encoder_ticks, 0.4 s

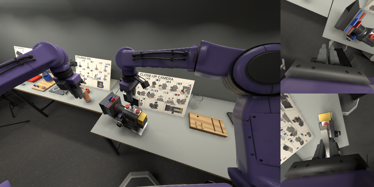R joints 135 5 59 83 -13 -92 27, 471 30 1168, -1 0 -100, -86 51 0, 17. L joints 131 60 66 102 -27 -122 -110, 480 300 1185, 0 0 -100, -18 -98 0, 12. Torso joints 819. Base. Camera 132 -3 1537, 70 -3 -71, -4 -100 0
3586,2102,2720,2992,1901,996,2360,17,3536,2734,2803,3203,1744,663,802,12,819,0,0,2048

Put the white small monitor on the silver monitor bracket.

3584,2103,2720,2995,1898,1000,2359,0,3536,2733,2803,3203,1744,663,802,12,819,0,0,2048
